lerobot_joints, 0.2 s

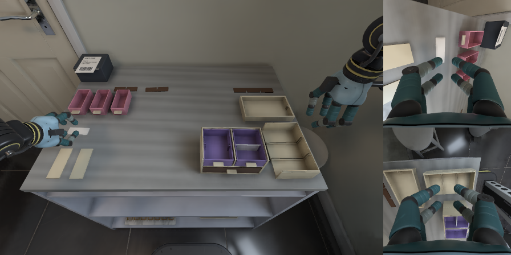R joints 86 73 -74 109 -87 101 38, 435 -337 168, 0 1 -100, -100 4 1, 24, tips 19 -20 131, 19 20 131, -19 20 131, -19 -20 131. L joints 105 99 -123 126 -133 42 46, 476 390 68, 68 0 -73, 73 0 68, 16, tips 19 16 131, 19 -16 130, -19 -16 131, -19 16 131. Torso joints 629. Base. Head 0 53. Camera 127 0 531, 60 0 -80, 0 -100 0
{"right_j1.pos": 85.8, "right_j2.pos": 73.0, "right_j3.pos": -74.4, "right_j4.pos": 108.8, "right_j5.pos": -87.0, "right_j6.pos": 101.3, "right_j7.pos": 38.2, "right_grip.pos": 21, "right_thumb_x.pos": 18.6, "right_thumb_y.pos": -20.1, "right_thumb_z.pos": 130.7, "right_index_x.pos": 18.6, "right_index_y.pos": 20.1, "right_index_z.pos": 131.1, "right_middle_x.pos": -18.6, "right_middle_y.pos": 20.2, "right_middle_z.pos": 131.0, "right_ring_x.pos": -18.6, "right_ring_y.pos": -19.6, "right_ring_z.pos": 130.9, "left_j1.pos": 105.1, "left_j2.pos": 99.0, "left_j3.pos": -123.4, "left_j4.pos": 126.3, "left_j5.pos": -133.3, "left_j6.pos": 41.9, "left_j7.pos": 46.1, "left_grip.pos": 14, "left_thumb_x.pos": 18.6, "left_thumb_y.pos": 16.1, "left_thumb_z.pos": 130.9, "left_index_x.pos": 18.6, "left_index_y.pos": -16.2, "left_index_z.pos": 130.5, "left_middle_x.pos": -18.6, "left_middle_y.pos": -16.4, "left_middle_z.pos": 130.8, "left_ring_x.pos": -18.6, "left_ring_y.pos": 16.2, "left_ring_z.pos": 130.6, "t1.pos": 629.0, "forward.pos": 0.0, "left.pos": 0.0, "turn_left.pos": 0.0, "pan.pos": -0.1, "tilt.pos": 52.7}

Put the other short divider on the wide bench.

{"right_j1.pos": 85.8, "right_j2.pos": 73.0, "right_j3.pos": -74.4, "right_j4.pos": 108.8, "right_j5.pos": -87.0, "right_j6.pos": 101.3, "right_j7.pos": 38.2, "right_grip.pos": 21, "right_thumb_x.pos": 18.6, "right_thumb_y.pos": -21.0, "right_thumb_z.pos": 130.7, "right_index_x.pos": 18.6, "right_index_y.pos": 20.6, "right_index_z.pos": 130.6, "right_middle_x.pos": -18.6, "right_middle_y.pos": 20.5, "right_middle_z.pos": 130.9, "right_ring_x.pos": -18.6, "right_ring_y.pos": -19.8, "right_ring_z.pos": 131.0, "left_j1.pos": 106.5, "left_j2.pos": 91.0, "left_j3.pos": -120.0, "left_j4.pos": 131.1, "left_j5.pos": -126.9, "left_j6.pos": 54.7, "left_j7.pos": 51.7, "left_grip.pos": 14, "left_thumb_x.pos": 18.5, "left_thumb_y.pos": 16.0, "left_thumb_z.pos": 131.0, "left_index_x.pos": 18.6, "left_index_y.pos": -16.3, "left_index_z.pos": 130.4, "left_middle_x.pos": -18.6, "left_middle_y.pos": -17.4, "left_middle_z.pos": 130.8, "left_ring_x.pos": -18.6, "left_ring_y.pos": 16.3, "left_ring_z.pos": 130.6, "t1.pos": 629.0, "forward.pos": -0.1, "left.pos": 0.1, "turn_left.pos": 0.0, "pan.pos": -0.1, "tilt.pos": 52.7}
